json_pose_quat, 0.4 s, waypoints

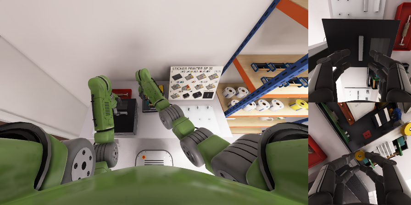R 554 69 113, 0 0 -100, -43 -90 0, 20, tips 18 -17 146, 18 19 146, -18 6 145, -18 -6 145. L 408 253 202, 0 0 -100, 100 0 0, 46, tips 18 31 147, 18 -31 147, -18 -31 146, -18 31 147. Base. Head 0 60. Camera 100 2 827, 50 0 -87, 0 -100 0
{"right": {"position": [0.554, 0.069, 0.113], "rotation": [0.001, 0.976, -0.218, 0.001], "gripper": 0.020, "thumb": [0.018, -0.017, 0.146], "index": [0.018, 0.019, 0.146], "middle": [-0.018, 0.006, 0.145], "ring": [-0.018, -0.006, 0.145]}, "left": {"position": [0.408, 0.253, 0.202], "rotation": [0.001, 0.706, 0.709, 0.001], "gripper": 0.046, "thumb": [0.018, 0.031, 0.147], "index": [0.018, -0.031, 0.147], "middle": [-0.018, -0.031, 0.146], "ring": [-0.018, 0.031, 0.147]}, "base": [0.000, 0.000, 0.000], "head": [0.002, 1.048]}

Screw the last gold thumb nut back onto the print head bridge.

{"right": {"position": [0.556, 0.073, 0.113], "rotation": [0.002, 0.941, -0.337, 0.000], "gripper": 0.005, "thumb": [0.018, -0.008, 0.142], "index": [0.018, 0.005, 0.141], "middle": [-0.018, -0.006, 0.140], "ring": [-0.018, 0.006, 0.140]}, "left": {"position": [0.409, 0.253, 0.202], "thumb": [0.018, 0.030, 0.147], "index": [0.018, -0.031, 0.146], "middle": [-0.018, -0.032, 0.146], "ring": [-0.018, 0.032, 0.147]}}
